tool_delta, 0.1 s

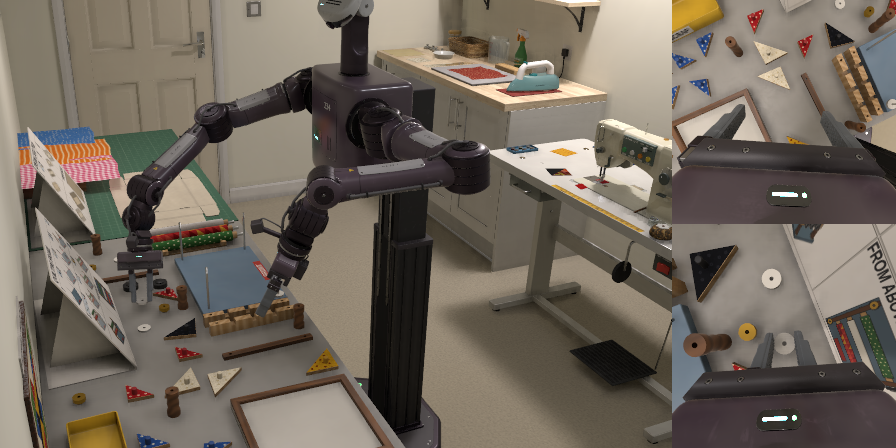R -494 962 1670, 6 89 -44, -99 0 -14, 29. L -134 783 1370, -42 91 5, 13 0 99, 110. Base. Camera 997, 1 41 91, 100 -1 0

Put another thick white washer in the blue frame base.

R508494460501500500472 L500500500500500500500 B500500500
